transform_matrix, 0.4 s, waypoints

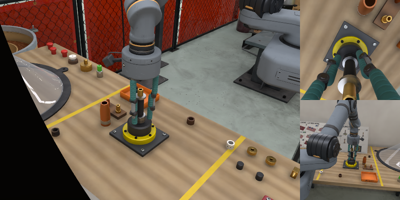R 403 410 82, 0 1 -100, 89 -46 -1, 41. Base. Camera 55 963 558, 42 -73 -55, -85 -52 4
matrix: 0.458 0.889 -0.002 0.403 0.889 -0.458 0.008 0.410 0.006 -0.006 -1.000 0.082; gripper: 0.041
base: 0.000 0.000 0.000

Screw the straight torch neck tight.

matrix: 0.106 0.994 -0.005 0.403 0.994 -0.106 0.007 0.410 0.006 -0.006 -1.000 0.082
